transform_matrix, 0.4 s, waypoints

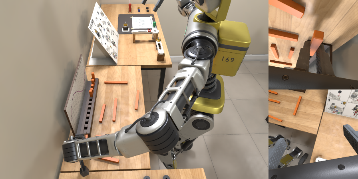R 335 -279 377, 41 41 -82, 71 -70 1, 110. L 417 438 57, 25 -54 -80, 92 38 3, 13. Base. Camera 101 781 769, 21 -69 -69, -96 -29 0
right matrix: 0.574 0.710 0.407 0.335 0.584 -0.704 0.405 -0.279 0.575 0.005 -0.818 0.377; gripper: 0.110
left matrix: -0.295 0.923 0.247 0.417 0.749 0.384 -0.540 0.438 -0.593 0.026 -0.805 0.057; gripper: 0.013
base: 0.000 0.000 0.000

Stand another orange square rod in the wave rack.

left matrix: 0.024 0.966 0.257 0.403 0.946 0.061 -0.317 0.346 -0.322 0.251 -0.913 0.109; gripper: 0.000
